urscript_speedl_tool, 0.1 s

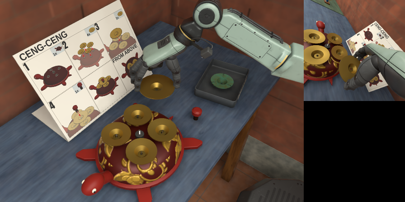R 18 601 665, -2 100 0, -100 -2 -5, 101, tips 19 -3 149, 31 118 150, 7 118 150, -14 52 67. Camera 741, 0 71 70, 100 0 0

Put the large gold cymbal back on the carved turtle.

speedl(in_tool([0.201, 0.088, -0.040, 0.00, 0.03, -0.15]), a=5)
rq_move(64)
set_thumb([0.000, 0.000, 0.000])
set_index([0.000, 0.000, 0.000])
set_middle([0.000, 0.000, 0.000])
set_ring([0.000, 0.000, 0.000])
